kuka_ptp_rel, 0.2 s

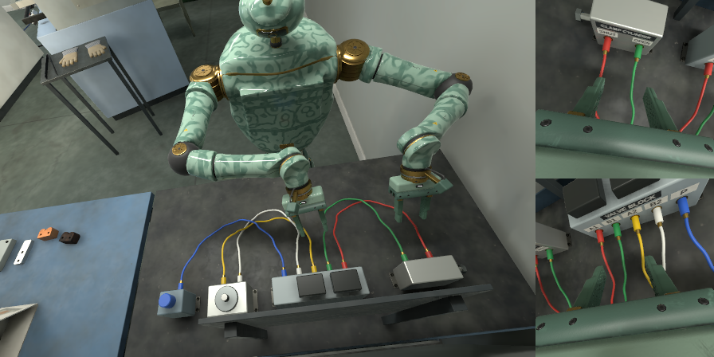R joints 97 15 -91 97 82 -87 -63, 562 29 134, 53 20 -82, 0 -97 -23, 57. L joints 83 61 -73 113 87 -91 -101, 562 303 137, 52 1 -85, 0 -100 -1, 57. Torso joints 296. Base. Camera 824 -44 809, -56 -5 -83, 9 99 -12

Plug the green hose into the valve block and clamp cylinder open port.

R: PTP_REL {A1 1.61, A2 1.32, A3 0.12, A4 3.90, A5 1.82, A6 -2.12, A7 2.83}
R: GRIP(60.1)
L: PTP_REL {A1 0.88, A2 2.55, A3 0.66, A4 2.95, A5 2.43, A6 -1.28, A7 0.74}
L: GRIP(60.1)
